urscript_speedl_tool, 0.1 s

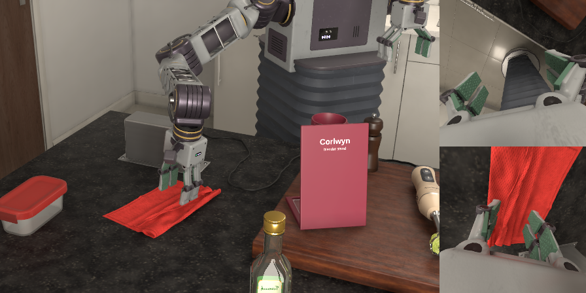R -82 709 1322, -14 98 13, -74 -19 65, 56. L 506 491 1684, 0 100 0, -92 0 -39, 112. Camera 761, 1 41 91, 100 -2 0

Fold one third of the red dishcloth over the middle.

speedl(in_tool([0.004, 0.004, 0.069, 0.00, 0.00, 0.00]), a=5) # right
rq_move(128) # right
speedl(in_tool([-0.001, 0.000, 0.000, 0.00, 0.00, 0.00]), a=5) # left
rq_move(0) # left
